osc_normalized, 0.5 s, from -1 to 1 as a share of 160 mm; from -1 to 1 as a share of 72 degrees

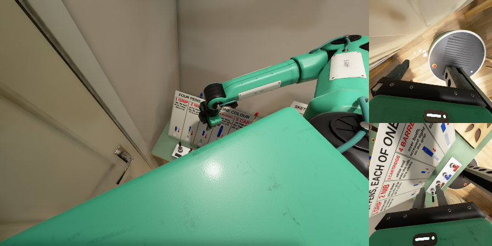R 376 -274 1055, 0 1 -100, -100 8 0, 28. L 130 289 706, 0 0 -100, 0 -100 0, 110. Base. Head -26 60. Camera 112 -30 1677, 45 -22 -87, -43 -90 0

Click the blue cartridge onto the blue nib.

[0.174, -0.601, 0.304, -0.004, -0.001, 0.251, 0.50, 0.000, 0.000, 0.000, 0.000, 0.000, 0.000, -1.00, 0.000, 0.000, 0.000, 0.000, 0.000]
